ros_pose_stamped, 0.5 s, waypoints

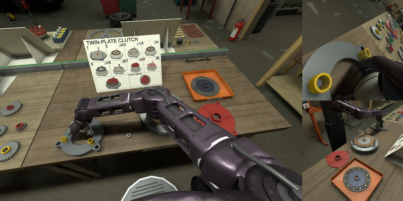R 422 230 876, 7 -11 -99, -1 99 -11, 71, tips 21 16 105, 19 100 99, 3 99 103, -11 96 100, -32 104 71. Base. Head -13 52. Camera 124 -18 1434, 60 -14 -79, -23 -97 0
pose: {position: {x: 0.4221, y: 0.2305, z: 0.8759}, orientation: {x: -0.008, y: 0.998, z: -0.057, w: 0.034}}
gripper: {position: 0.0714}
thumb: {thumb_x: 0.0208, thumb_y: 0.0158, thumb_z: 0.1049}
index: {index_x: 0.0189, index_y: 0.1000, index_z: 0.0992}
middle: {middle_x: 0.0030, middle_y: 0.0995, middle_z: 0.1035}
ring: {ring_x: -0.0114, ring_y: 0.0960, ring_z: 0.0998}
little: {little_x: -0.0322, little_y: 0.1040, little_z: 0.0709}
base: {forward: 0.0000, left: 0.0000, turn_left: 0.000}
head: {pan: -0.231, tilt: 0.907}

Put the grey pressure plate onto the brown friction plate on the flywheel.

pose: {position: {x: 0.4225, y: 0.2302, z: 0.8665}, orientation: {x: -0.008, y: 0.998, z: -0.057, w: 0.035}}
gripper: {position: 0.0719}
thumb: {thumb_x: 0.0209, thumb_y: 0.0159, thumb_z: 0.1049}
index: {index_x: 0.0188, index_y: 0.1002, index_z: 0.0992}
middle: {middle_x: 0.0030, middle_y: 0.0997, middle_z: 0.1034}
ring: {ring_x: -0.0115, ring_y: 0.0961, ring_z: 0.0997}
little: {little_x: -0.0317, little_y: 0.1035, little_z: 0.0710}
base: {forward: 0.0000, left: -0.0001, turn_left: 0.000}
